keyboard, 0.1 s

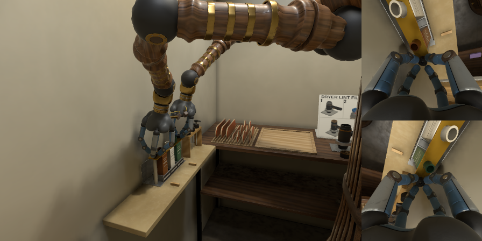R -26 396 1197, -23 97 10, -73 -23 65, 24, tips 0 -25 178, 20 1 176, 0 18 176, -24 -1 177. L -126 395 969, -21 97 10, 98 22 -1, 25, tips 0 25 178, 21 -2 175, -1 -20 176, -25 0 178. Base. Camera 552, -1 27 96, 100 4 0

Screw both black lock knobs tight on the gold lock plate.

R> i2 q10 l1 z3 thumb 0 0 1 index 5 -1 3 middle -1 5 4 ring -5 -1 2 L> w1 i2 q10 l1 z3 thumb 0 0 1 index 10 2 5 middle 1 -5 3 ring -1 0 1
